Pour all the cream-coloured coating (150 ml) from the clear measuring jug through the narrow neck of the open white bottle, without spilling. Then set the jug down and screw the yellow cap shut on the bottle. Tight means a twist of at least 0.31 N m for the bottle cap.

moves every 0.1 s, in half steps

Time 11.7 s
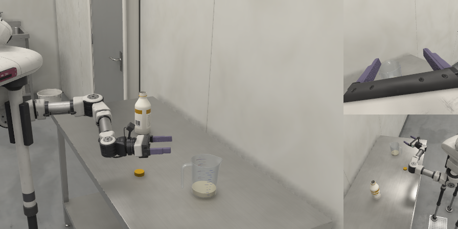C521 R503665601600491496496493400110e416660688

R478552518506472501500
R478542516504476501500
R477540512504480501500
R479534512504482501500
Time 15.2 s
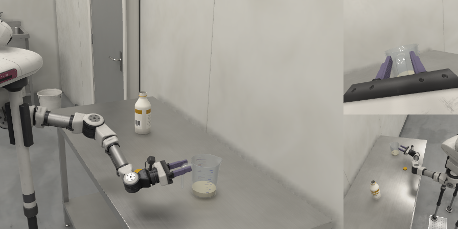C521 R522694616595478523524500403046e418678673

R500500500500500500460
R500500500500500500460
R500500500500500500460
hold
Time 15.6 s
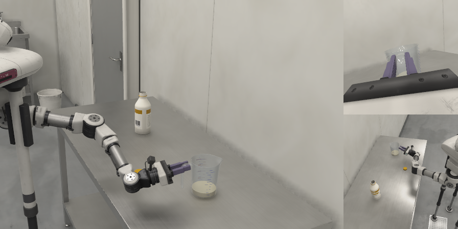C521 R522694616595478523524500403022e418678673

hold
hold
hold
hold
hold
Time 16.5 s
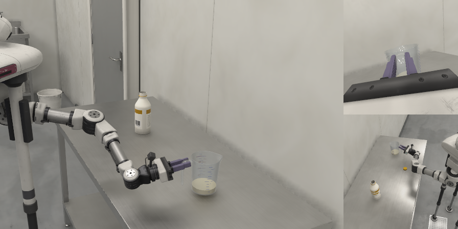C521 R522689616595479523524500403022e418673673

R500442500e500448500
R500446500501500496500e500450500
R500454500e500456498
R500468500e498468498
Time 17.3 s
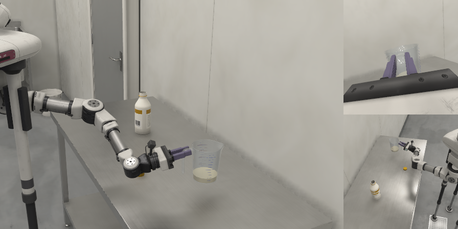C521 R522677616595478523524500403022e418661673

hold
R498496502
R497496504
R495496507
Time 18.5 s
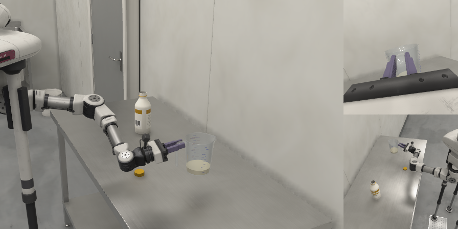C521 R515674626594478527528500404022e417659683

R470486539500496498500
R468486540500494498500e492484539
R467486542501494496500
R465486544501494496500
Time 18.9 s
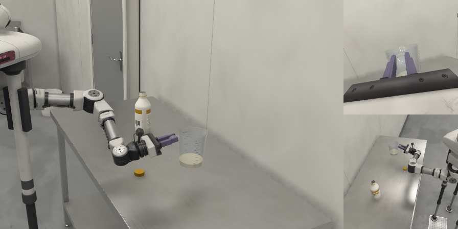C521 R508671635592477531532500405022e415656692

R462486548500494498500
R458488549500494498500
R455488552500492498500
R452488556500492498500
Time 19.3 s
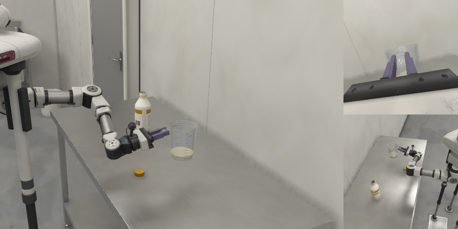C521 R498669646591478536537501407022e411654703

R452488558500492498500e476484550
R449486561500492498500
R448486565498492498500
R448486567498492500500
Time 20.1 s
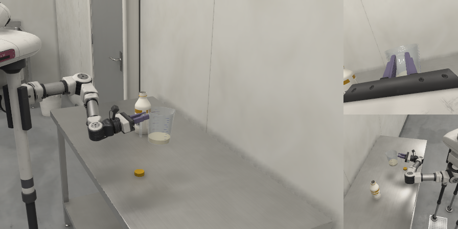C521 R476663674587485546547500412022e396647727

R444478566496492507500
R444478566494492509500
R444480564494490509500
R449482563494490509500
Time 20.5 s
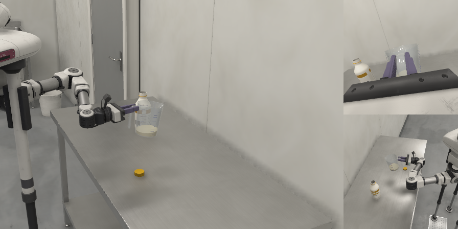C521 R463659688585495552552500415022e383643739

R455482564492492511500
R458480567492492511500
R460478570492492511500
R462476568492492511500
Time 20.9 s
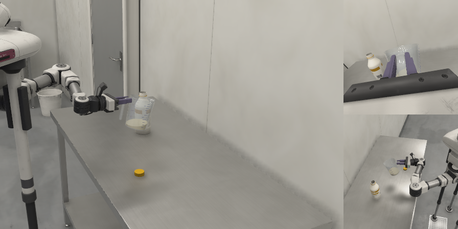C521 R454655703582507557557500418022e367641748

R463474564491492513500
R466476559491492513500
R468478557489494512500
R473480556490494510500
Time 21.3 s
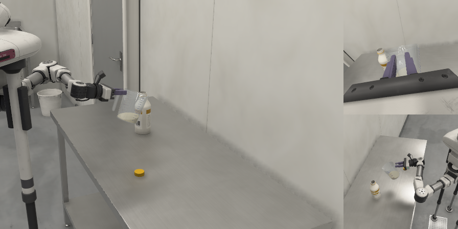C521 R447650716577521560561499421022e350638754

R473480556492494511500
R477480553491494513500
R482480547489494512500
R487482544490492510500
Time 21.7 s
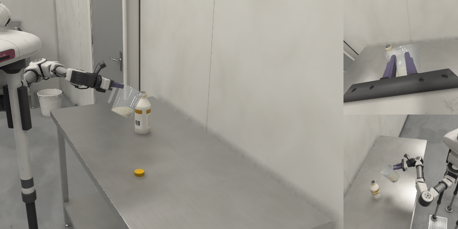C521 R443647727572533561565499424022e338637756

R489486545492494511500
R493486544492494511500
R496484540490494510500
R497484536490496508500
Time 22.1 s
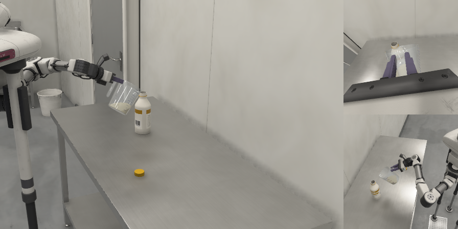C521 R441644736566544561568500427022e334635756

R500486533492496509500
R500488531492496509500
R500488529493496507500
R501488525495496505500
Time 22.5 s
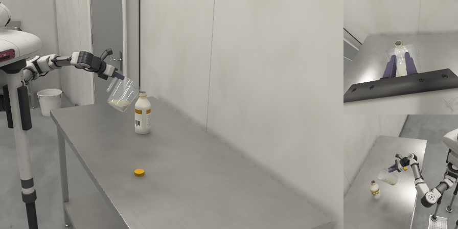C521 R442642743561552560570499429022e332634756

R502490521495498505500
R501494516495498505500
R502496513495498503500
R500496508
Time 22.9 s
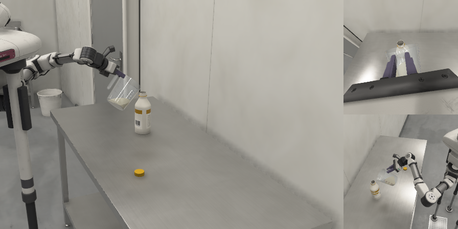C521 R442641746558556559571499430022e333633756

R501496504500500502500
R500498502
hold
hold
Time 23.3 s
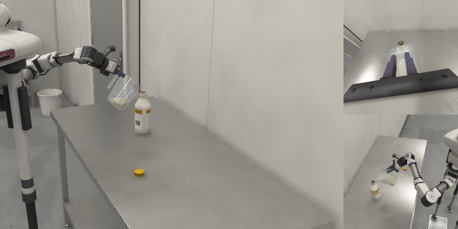C521 R442640747558557558571500430022e333632756

R500498502
R502496502498500502500
R505496505497500504500
R507494507497500504500
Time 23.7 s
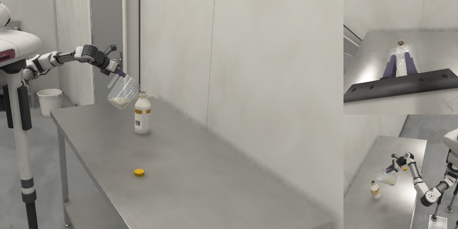C521 R443640748557559558571500430022e334632755

R508494512495500503500
R509494514493500505500
R511494514495500505500
R514494513495500505500
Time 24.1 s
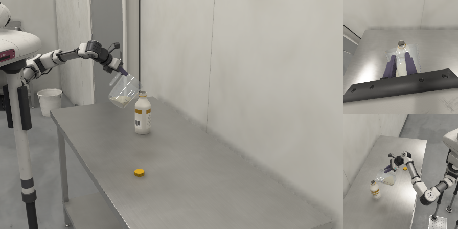C521 R445639751554564555571500430022e336631755

R514494513493500507500
R511494514493500507500
R511494514493500507500
R512496513493500507500
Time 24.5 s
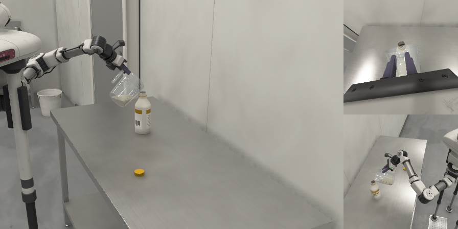C521 R448638754551570551571499430022e339630755

R512496513493500507500
R509498514493500507500
R510498512495500507500
R511498508495500505500
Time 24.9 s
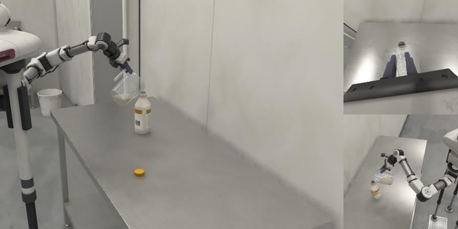C521 R451638757547575547571500430022e343629754

R509498506495500503500
R507498505495500503500
R503498505497500504500
R501498504
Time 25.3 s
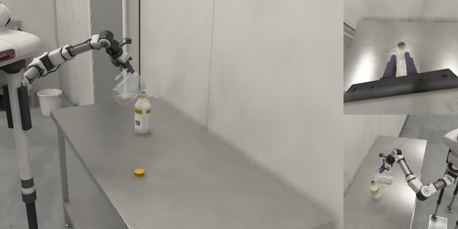C521 R452638758545577545571500430022e345628753

hold
hold
hold
R498498500498500502500
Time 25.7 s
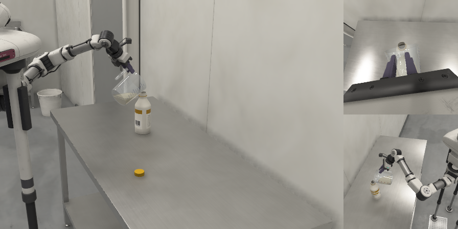C521 R452638758545577545571500430022e345628753

hold
R500498498500500500500
hold
hold
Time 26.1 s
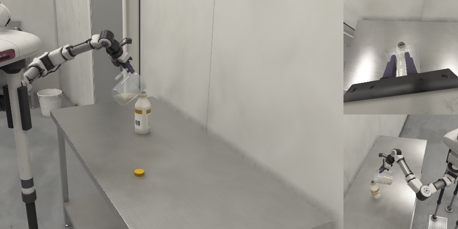C521 R452638758545577545571499430022e346628753

hold
hold
hold
hold
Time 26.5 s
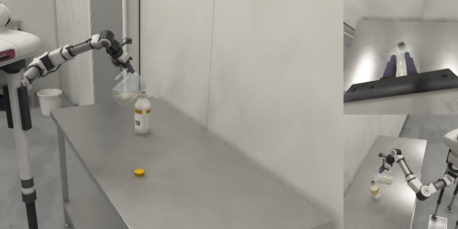C521 R452638758545577545571499430022e346628753

hold
hold
R500498502
R500496502498500502500
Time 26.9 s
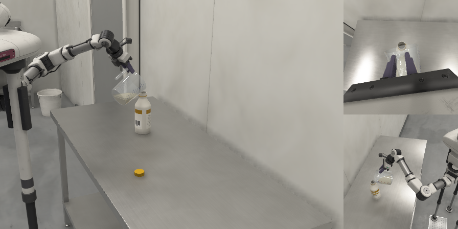C521 R452638758545578545571499430022e346628753

hold
R500496500
R502496500500500502500
hold
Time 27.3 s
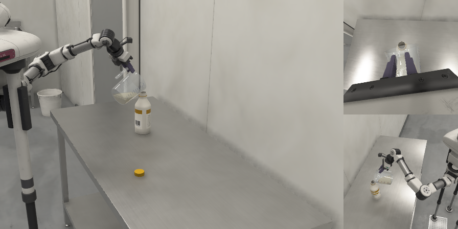C521 R452638759543579544571500430022e346628753

hold
R500498500498500502500
hold
R502498500
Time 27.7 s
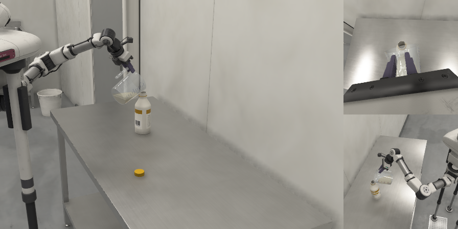C521 R453638759543579543571500430022e347628753

R502498500
R502496502498500502500
hold
hold
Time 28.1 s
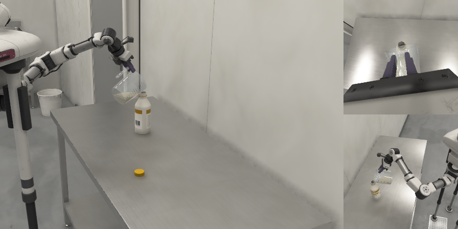C521 R453637759542580542571499430022e348627753

R500498500500500502500
hold
R500498502498500502500
hold
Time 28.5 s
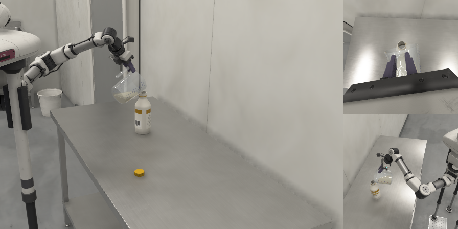C521 R453637760541581541571499430022e348627752

R500496502
R500496500500500502500
R500496500498500502500
R500498500e501492496
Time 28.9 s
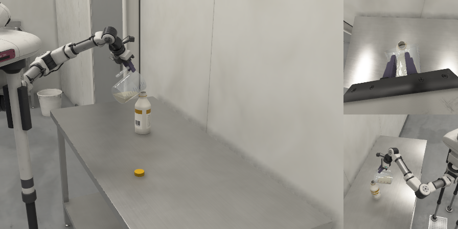C521 R453637760541582541571499430022e349627752

hold
R500498500500500502500
R502496500
R502498500498500502500
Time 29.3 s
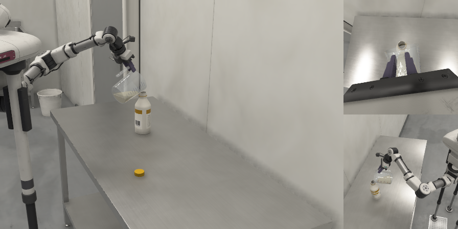C521 R453637760540582541571500430022e349626752

R502498502
hold
R500496500500500502500
hold
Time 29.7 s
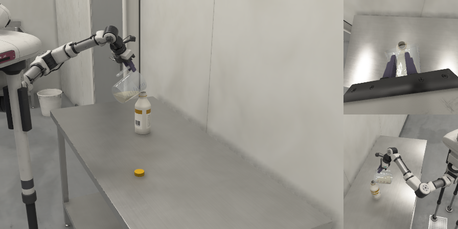C521 R454637760540583540571500430022e349626752

hold
R500498500498500502500
hold
R502498500
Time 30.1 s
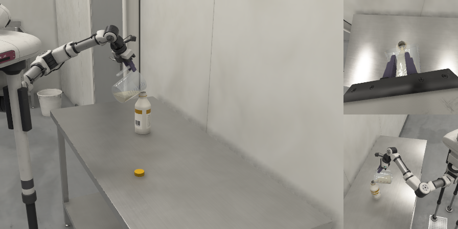C521 R454637760539583539571500430022e350625751

hold
hold
R500498502498500502500
hold
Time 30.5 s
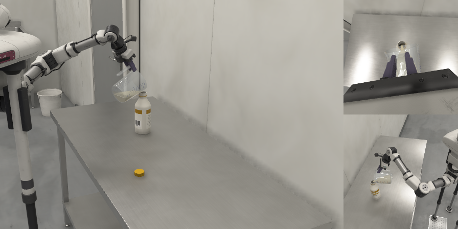C521 R454637761538584538571499430022e351625751

hold
hold
hold
R500496500498500502500
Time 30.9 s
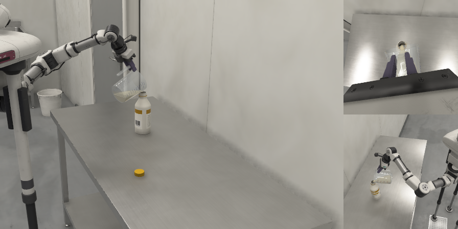C521 R454637761538584538571499430022e351625751

hold
R500498500
hold
hold
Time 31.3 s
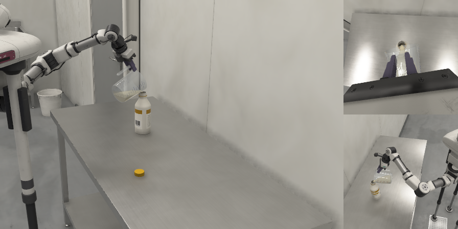C521 R454637761538585538571499430022e351625751

R500498500500500502500
hold
hold
R500498500
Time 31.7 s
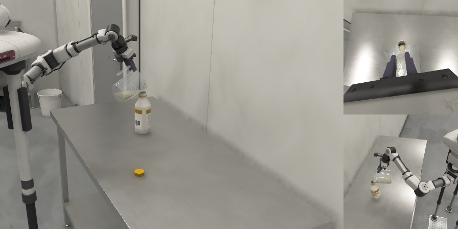C521 R454637761537585538571500430022e351625751

hold
R500500500498500502500
hold
R500498500
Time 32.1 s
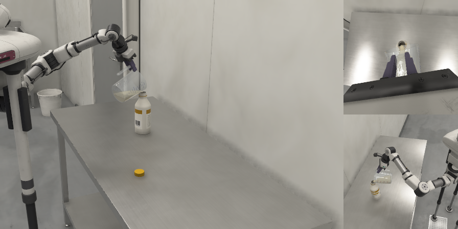C521 R454637761537585537571500430022e352625751

hold
hold
hold
hold
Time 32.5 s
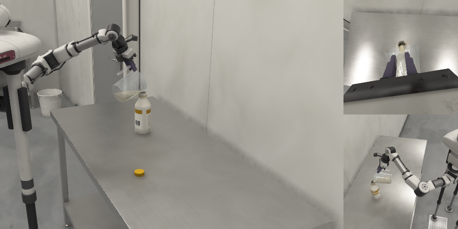C521 R455637761537585537571500430022e352625751

hold
hold
hold
hold
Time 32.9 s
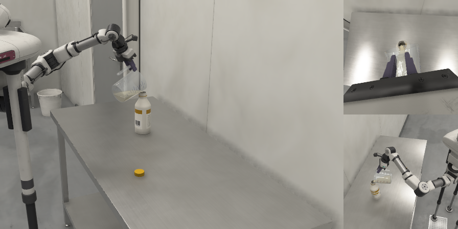C521 R455637761537585537571500430022e352625751

hold
hold
hold
hold
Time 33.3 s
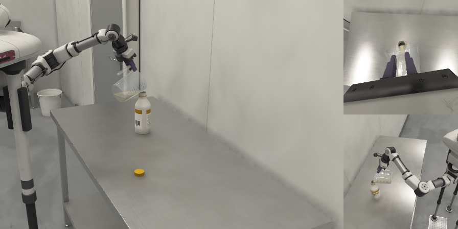C521 R455637761537585537571500430022e352625751

hold
hold
hold
hold
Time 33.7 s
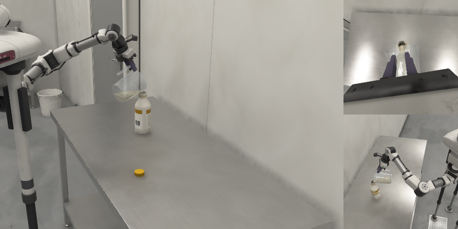C521 R455637761537585537571500430022e352625751

hold
hold
R500498500
hold
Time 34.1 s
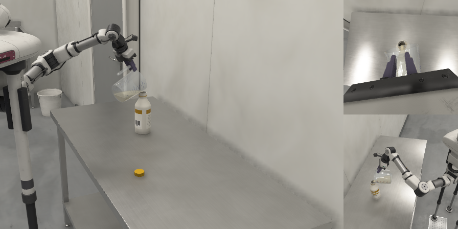C521 R455637761537585537571499430022e352625751

R500498500
R500498500498500502500
hold
R500496500
